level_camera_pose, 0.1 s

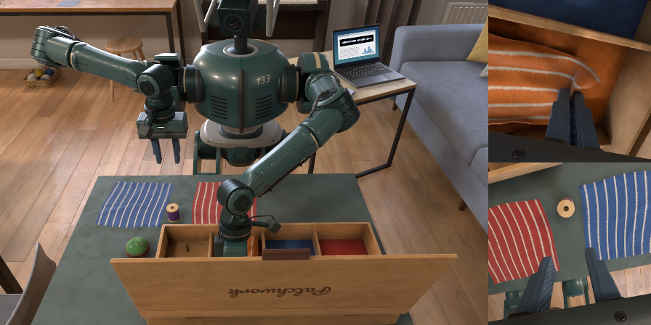R -190 563 734, 0 100 0, -100 0 -2, 35. L -16 711 471, 1 94 -33, 2 -33 -94, 3. Base. Camera 746, 0 62 79, 100 0 0
R452641433500600500400500498035 L496678368501594467502467406003 B500500500

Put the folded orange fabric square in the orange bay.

L496680366501594466502466406002
